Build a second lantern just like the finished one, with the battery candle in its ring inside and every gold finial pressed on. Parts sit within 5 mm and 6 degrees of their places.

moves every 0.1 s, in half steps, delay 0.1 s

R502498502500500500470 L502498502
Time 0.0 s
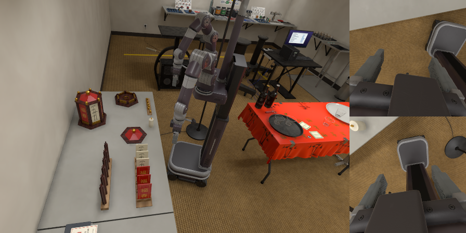C539 R524695595500600501517499599094e557581618 L528720470500600500517499598094e543600497

R499510504 L504488511500494500500
R494526509500504500500 L511472522500484500500
R489552514500508500500 L519456545500464500500
R482578522498512500500 L530446568500440500500
R479596527498514502500 L536444580500426500500
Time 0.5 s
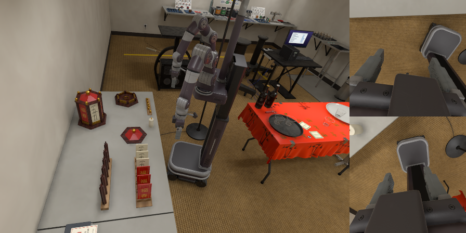C539 R521706597501600500522499597064e548587615 L532712479500600500490500599094e547591505

R477602527500518502500 L537446582500422500500
R476604525500520502500 L532454571502436500500
R474606525498520502500 L525468552502458500500
R476600525498516502500 L514482530502478500500
R480590522498514502500 L507492513502490500500
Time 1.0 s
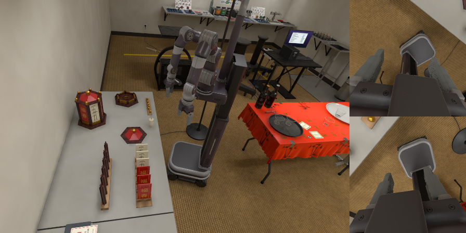C539 R514735604501600500538499592064e530610612 L539702495500600499444501583094e554580519

R485570519498510502500
R491548514500506502500
R494524509
R499508504
hold
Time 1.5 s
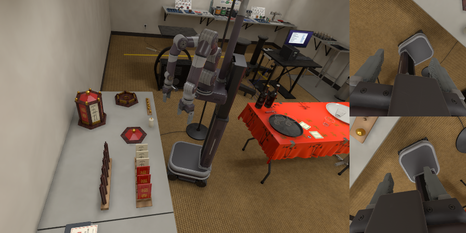C539 R511746607501600500543500590064e524620613 L539702495500600500443500582094e554580519

hold
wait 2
L502498502
R503496504 L505496503
hold
hold
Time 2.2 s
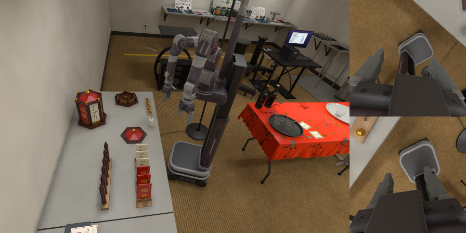C539 R512746607500600500543500590064e524620613 L539702495500600500443500582094e555580520

hold
B501501501
B506505510
B513513526
B521522542
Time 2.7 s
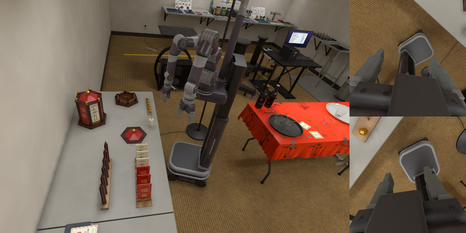C539 R509746603500600500540500592064e521620608 L541701492500600500440500580094e554580516

B528530555
B533535563
B534536566
B532534564
B529531558
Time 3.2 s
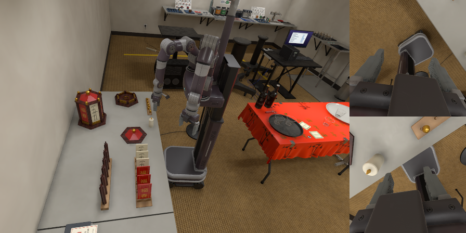C539 R488746565501600500517499598064e500620575 L545702465501600500423500564094e554580493

B523525546
B516516531
B507507514
hold
hold
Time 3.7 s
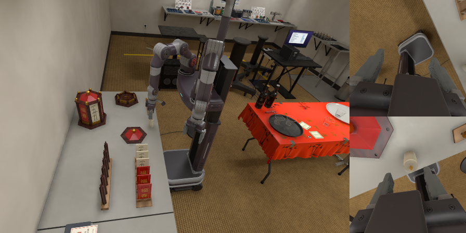C539 R484746549501600500508499600064e494620559 L550702454500600500417500556094e556580483

hold
hold
hold
hold
hold
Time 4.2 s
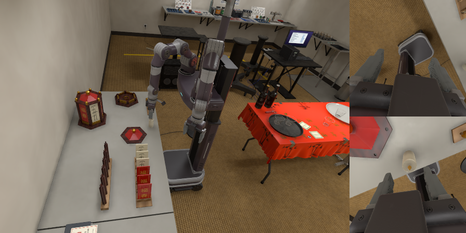C539 R484746549500600500508500600064e494620559 L550702454500600500417500556094e555580483

hold
hold
R500514502
R500532502
R501552506
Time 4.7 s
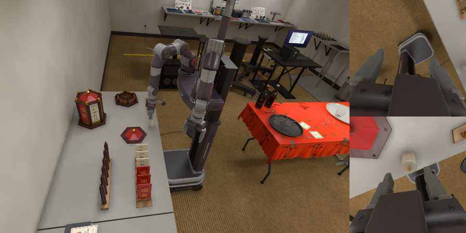C539 R484749550501600500508499600064e493623559 L550701455500600500417500556094e555580483

R501568506
R503572505
R503566505
R503550504
R500532502
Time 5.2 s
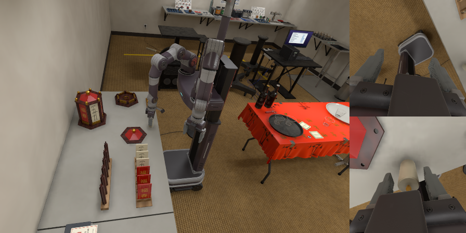C539 R484767550501600501508499600064e490640556 L550701455500600500417500556094e555580483

R500516502
hold
hold
R500498502498502500460
R502498502498502500460
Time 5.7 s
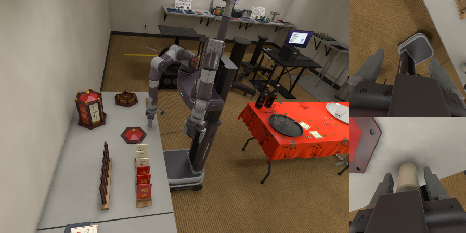C539 R484769550500600500508500600062e491643557 L550701455500600500417500556094e555580483

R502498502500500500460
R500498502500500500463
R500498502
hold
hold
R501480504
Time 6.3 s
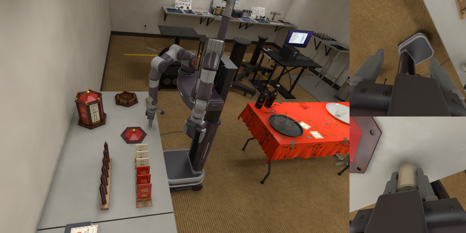C539 R484769550500600500509500600037e491643557 L550701455500600500417500556094e555580483

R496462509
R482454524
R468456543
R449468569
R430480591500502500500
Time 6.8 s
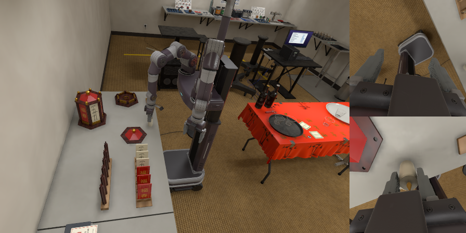C539 R478759557500600500508500600037e485633566 L550702455500600500417500556094e555580483

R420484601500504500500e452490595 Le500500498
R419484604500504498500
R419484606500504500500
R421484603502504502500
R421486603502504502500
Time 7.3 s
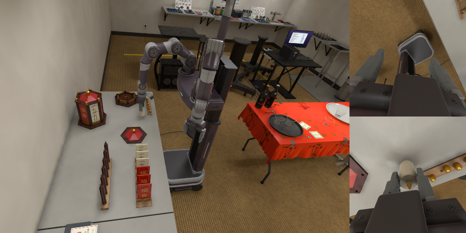C539 R457755583501600499512501599036e474631591 L550701455500600500417500556094e555580483

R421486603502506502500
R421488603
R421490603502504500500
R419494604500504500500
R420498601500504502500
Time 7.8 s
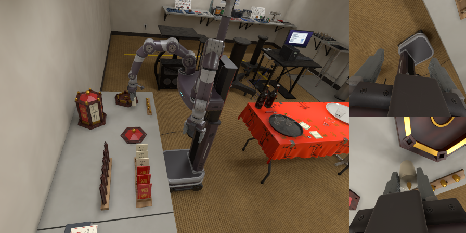C539 R435753611501600499516501599036e468636612 L550701455500600500417500556094e555580483

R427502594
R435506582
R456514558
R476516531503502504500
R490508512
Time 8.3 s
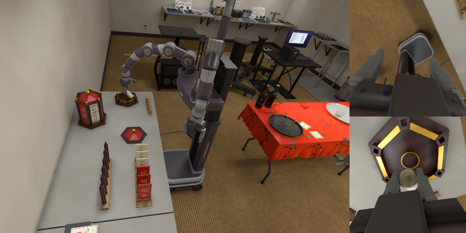C539 R419755631501600499518501598036e467648623 L550701455500600500417500556094e555580483

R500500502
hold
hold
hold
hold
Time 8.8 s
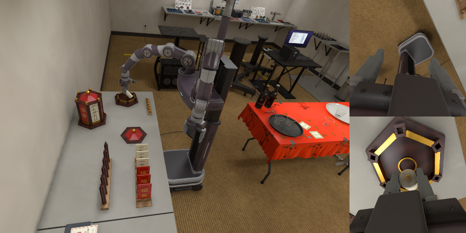C539 R418755632500600500518500598036e467649623 L550701455500600500417500556094e555580483

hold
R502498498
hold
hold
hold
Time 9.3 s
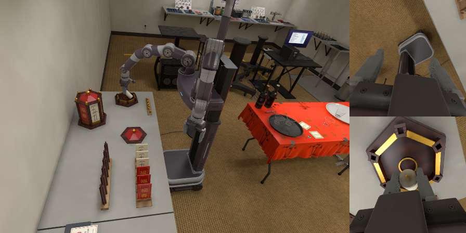C539 R418756631500600500518500598036e467649623 L550701455500600500417500556094e555580483

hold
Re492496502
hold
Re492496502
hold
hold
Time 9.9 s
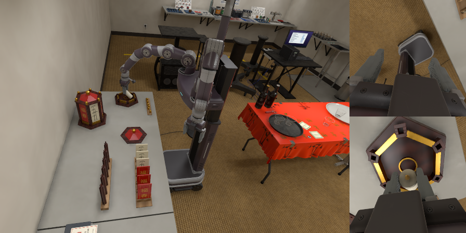C539 R418756632500600500518500598036e465648623 L550701455500600500417500556094e555580482

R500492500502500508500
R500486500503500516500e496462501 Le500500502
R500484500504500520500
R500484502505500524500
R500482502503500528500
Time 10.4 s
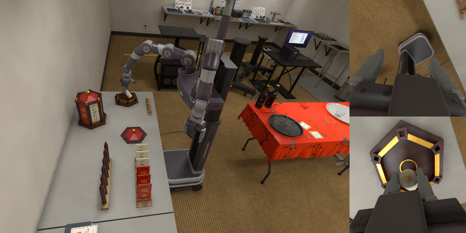C539 R418753632485599502518500598036e465639623 L550701455500600500417500556094e555580482

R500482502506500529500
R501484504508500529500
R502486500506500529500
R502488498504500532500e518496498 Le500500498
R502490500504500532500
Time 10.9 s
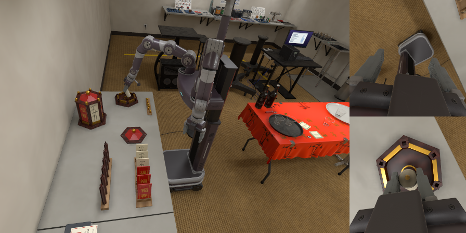C539 R417749632458590507518500598036e468633622 L550701455500600500417500556094e555580482

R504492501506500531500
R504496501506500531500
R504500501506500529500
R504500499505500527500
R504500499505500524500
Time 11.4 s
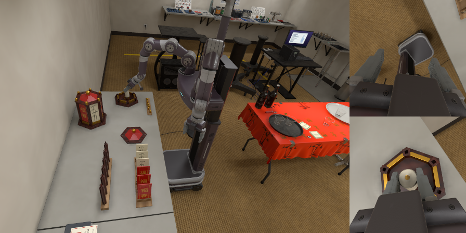C539 R418749631435575512518500598036e469638622 L550701455500600500417500556094e555580482

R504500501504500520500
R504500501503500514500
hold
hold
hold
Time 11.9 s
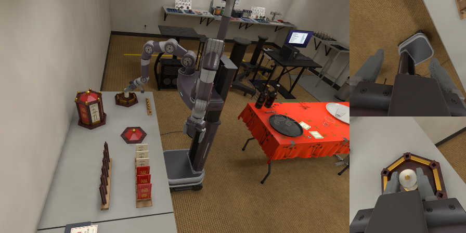C539 R418749631427568513518500598036e470641622 L550701455500600500417500556094e555580482

R498506498500500498500
R494514499499500496500
R496514499
R500512500
R502510502
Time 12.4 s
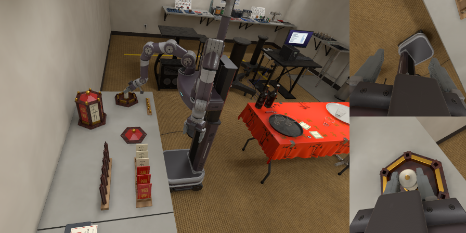C539 R417752631429569513518500598036e469644622 L550701455500600500417500556094e555580482

R504510501
hold
R502500500
hold
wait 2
R502502502500500500528
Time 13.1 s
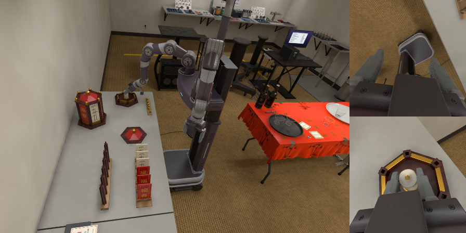C539 R417754631429569513518500598036e469646622 L550701455500600500417500556094e555580482

hold
hold
hold
R500496500500500498500
R502480500498500490500
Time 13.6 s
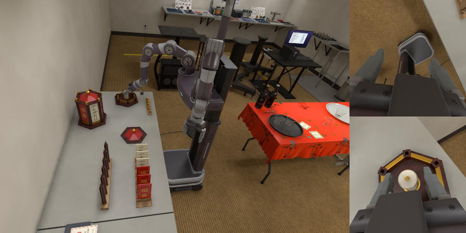C539 R417754631429569513518500598064e469646622 L550701455500600500417500556094e555580482

R502462500496500480500
R502450500495500474500
R502442500494500471500
R504438499494500469500
R504432499493500467500
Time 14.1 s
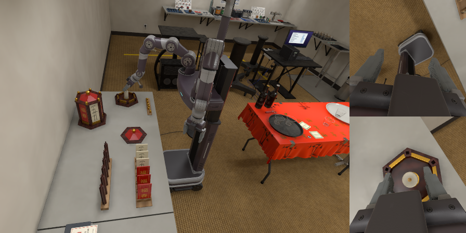C539 R418741631447584510518500598064e471627621 L550701455500600500417500556094e555580482

R502430502493500463500
R504428501493500463500e506436501 Le500500502
R504426499493500465500
R504428499493500465500
R506432499493500465500
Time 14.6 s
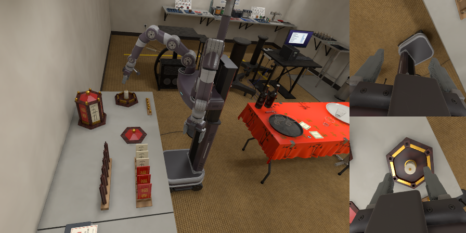C539 R418722631477597504518500598064e474611621 L550701455500600500417500556094e555580482

R506436499493500467500
R504442501494500471500
R504452501495500476500
R504472501497500486500
hold
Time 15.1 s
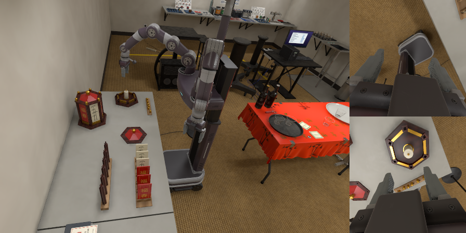C539 R419709631500600500518500598064e474610621 L550701455500600500417500556094e555580482

R502498500
hold
R502496500e500500500 Le501500504
R502486502e500494500 L502488500e501492504
R502472502e500476500 L502472500e500474502
R502458502e498460500 L502458502e500458498
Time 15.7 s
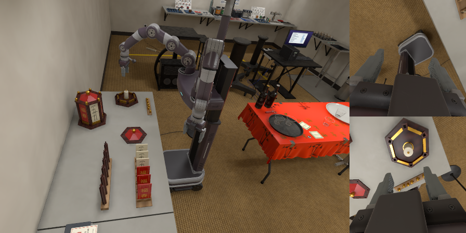C539 R419707631500600500518500598064e474608621 L550700455500600500417500556094e555577483

R502452500e498454500 L502452502e500452498
R502454500e498456500 L502456502e499456496
R502464500e498466500 L502466500e499466496
R502482502e500482500 L502482500e500482498
hold
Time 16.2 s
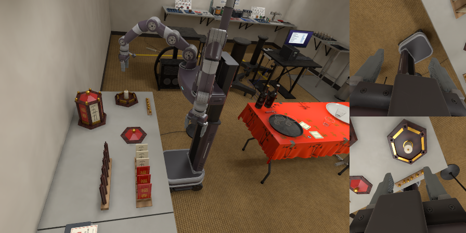C539 R419697631500600500518500598064e474598621 L550689455500600500417500556094e555568483

hold
hold
hold
R513500481500502500476
R526506456500508500500
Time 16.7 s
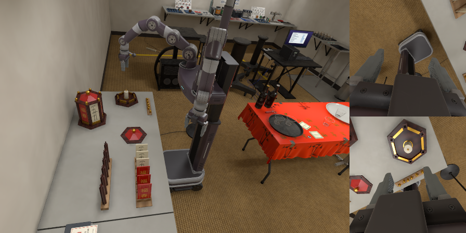C539 R420697629500600500519500598056e474597620 L550689455500600500417500556094e555568483

R541510427500516500500
R552514404500522500500
R558514393498526500500
R562516390498530498500
R562516390498534498500
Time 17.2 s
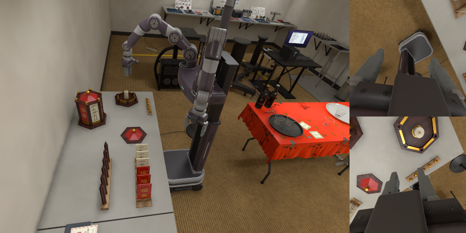C539 R431701607500600500536500593040e478590606 L550689455500600500417500556094e555568483

R562516390498536500500
R560518390498538500500
R562518390498540498500
R562516390498540498500
R562516390498540498500
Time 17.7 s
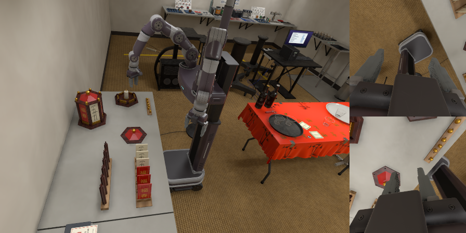C539 R447706577499600500566500575040e483589586 L550689455500600500417500556094e555568483

R562518390498540498500
R562518390498540498500
R560516392498538500500
R560516392498536500500
R562518390498534498500
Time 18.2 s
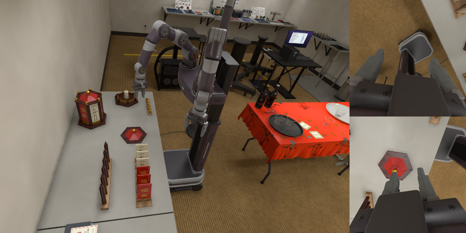C539 R464711547499600501589500546040e492593565 L550689455500600500417500556094e555568483

R562516390498532498500
R557516395496526501500
R553514406496522501500
R541510429498516498500
R526506454498508498500
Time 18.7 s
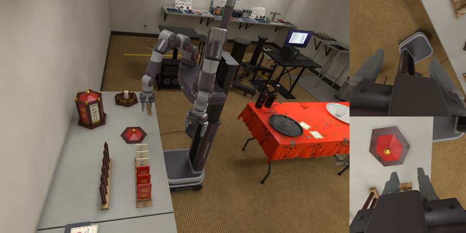C539 R478715519499600501598501522040e502601550 L550689455500600500417500556094e555567483

R512502477
hold
hold
hold
hold
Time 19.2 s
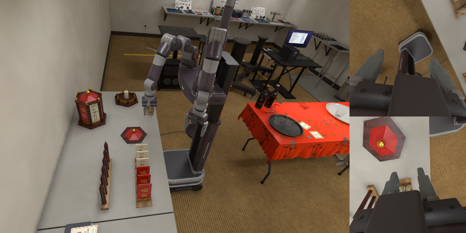C539 R480716515500600500598500520040e503602549 L550689455500600500417500556094e555567483

hold
B502502500
B508506500
B516512500
B524519500
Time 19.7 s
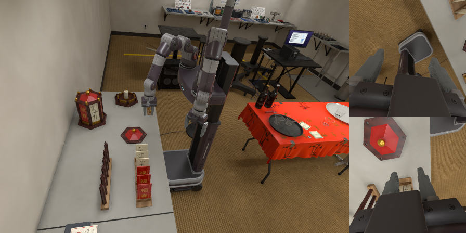C539 R479716512499600499598501520040e500602545 L548688452500600500417500556094e552568480

B532525500
B539530499
B544535499
B548538500
B551540500
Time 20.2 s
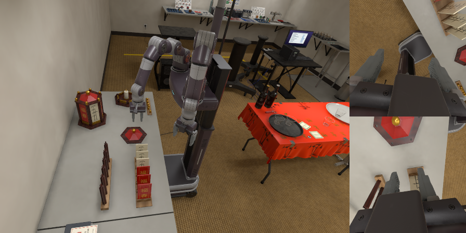C539 R460716491500600500598500520040e482602524 L529689431500600500417500556094e534568459

B552541499
B552541499
B550540500
B547537500
B543534500
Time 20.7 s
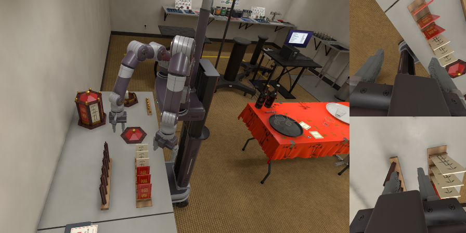C539 R436716464500600500598500519040e459602498 L505689403500600500417500556094e511567432

B537529500
B531524499
B524518499
B515512500
hold
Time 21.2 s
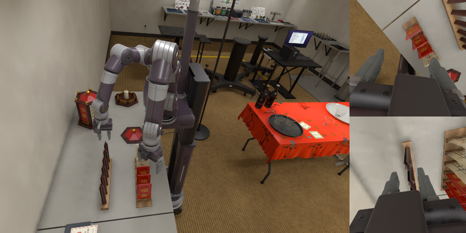C539 R423716449500600500598500519040e447601484 L492689389501600500417500556094e498567418

hold
hold
hold
hold
hold
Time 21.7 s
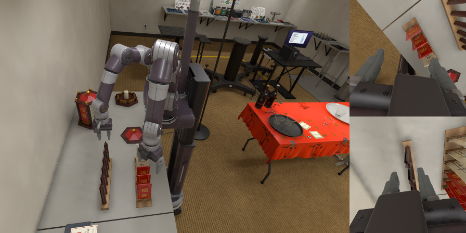C539 R424716450500600500598500519040e446602483 L493689390500600500417500556094e498567418

hold
hold
hold
hold
R503514504
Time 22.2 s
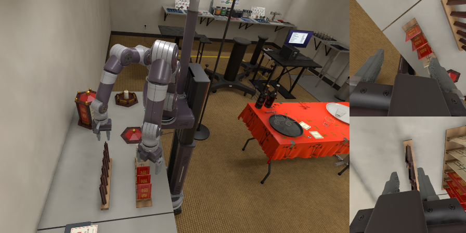C539 R424716450500600500598500519040e446602483 L493689389500600500417500556094e498567418

R503534504
R505554505500502500500
R505568507
R504572507
R503568504
